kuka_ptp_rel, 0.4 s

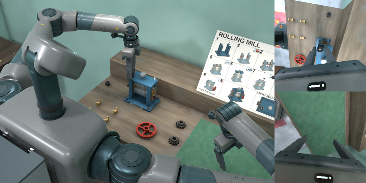R joints 89 74 -92 131 -112 91 -5, 505 -434 118, 25 -23 -94, 85 -42 33, 120. L joints 102 30 -101 90 -80 85 165, 665 160 167, 0 0 -100, 96 29 0, 37. Torso joints 706. Base. Camera -285 -491 1008, 65 42 -64, 55 -84 1

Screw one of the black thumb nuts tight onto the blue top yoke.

L: PTP_REL {A1 -0.05, A2 -0.01, A3 0.04, A4 -0.02, A5 -0.02, A6 0.06, A7 0.12}
L: GRIP(0.0)
